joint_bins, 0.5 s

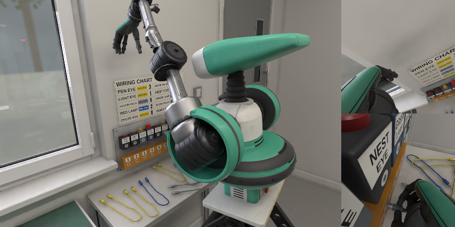R joints 87 52 -110 93 -130 79 -10, 543 -346 85, 49 6 -87, -24 -95 -20, 1, tips 16 35 106, 19 57 108, 6 45 63, -10 43 56, -22 42 51. L joints 142 -17 -85 9 -90 100 -154, 513 -19 691, 3 0 -100, -100 0 -3, 96, tips 15 12 123, 21 -106 124, 4 -106 125, -13 -107 122, -28 -104 102. Torso joints 319. Base. Camera -227 649 666, 60 -75 -27, -79 -61 -5

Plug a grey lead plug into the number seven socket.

128 130 128 132 127 129 130 0 128 128 128 128 128 128 128 128 128 128 128 128 128 128 128 129 126 128 124 128 129 126 255 128 128 128 128 128 128 128 128 128 128 128 128 128 128 128 128 128 128 128
